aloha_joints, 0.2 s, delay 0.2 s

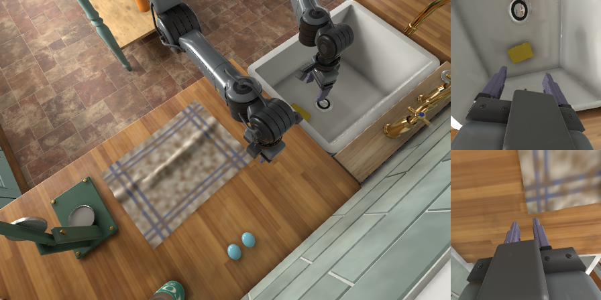R joints 35 1 3 66 -7 -101 89, 621 -262 966, 0 0 -100, -100 -8 0, 30. L joints 24 -5 -29 71 26 -93 72, 549 78 897, 9 8 -99, 93 -37 5, 78. Torso joints 552. Base. Camera 721 -441 1549, -27 18 -95, 61 79 -3
[0.425, -0.083, -0.511, 1.247, 0.447, -1.625, 1.253, 0.83, 0.617, 0.012, 0.054, 1.146, -0.122, -1.765, 1.562, 0.32, 0.552, 0.000, 0.000, 0.000]

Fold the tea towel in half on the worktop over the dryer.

[0.533, -0.143, -0.483, 1.173, 0.564, -1.723, 1.408, 0.83, 0.618, 0.012, 0.054, 1.145, -0.122, -1.765, 1.562, 0.32, 0.552, 0.000, 0.000, 0.000]
